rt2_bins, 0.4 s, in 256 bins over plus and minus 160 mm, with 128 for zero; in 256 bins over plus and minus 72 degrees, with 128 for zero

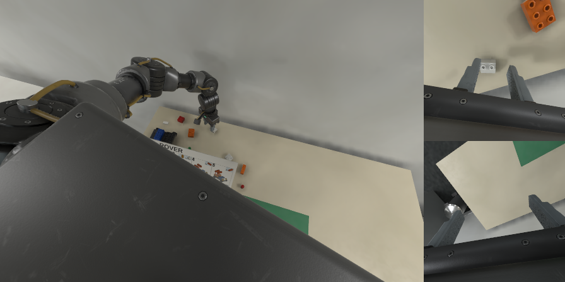R 357 -478 549, 0 0 -100, 0 100 0, 110. L 527 315 57, 0 0 -100, 34 94 0, 45. Base. Head 32 62. Camera 105 34 831, 40 25 -88, 53 -85 0

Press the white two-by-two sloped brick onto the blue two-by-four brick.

0 128 128 128 128 128 128 0 136 119 122 128 128 142 150 128 128 128 128 128
